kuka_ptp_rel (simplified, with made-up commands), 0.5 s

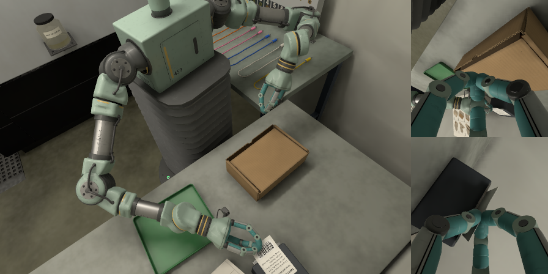R joints 35 51 -59 92 -47 -10 111, 640 -244 83, 87 45 -19, 17 8 98, 0, tips 0 -5 145, 5 6 144, -5 5 145. L joints 60 54 -58 132 -116 90 113, 373 123 175, 1 -54 -84, 39 78 -49, 0, tips 0 2 145, 5 -6 147, -5 -6 146. Torso joints 361. Base. Camera 719 -405 869, -49 34 -80, 68 72 -12

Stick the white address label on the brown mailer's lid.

R: PTP_REL {A1 7.86, A2 4.89, A3 -10.43, A4 6.43, A5 6.03, A6 -7.06, A7 3.42}
R: GRIP(42.2)
L: PTP_REL {A1 -0.01, A2 -0.04, A3 -0.03, A4 -0.14, A5 0.01, A6 -0.01, A7 -0.10}
L: GRIP(51.6)
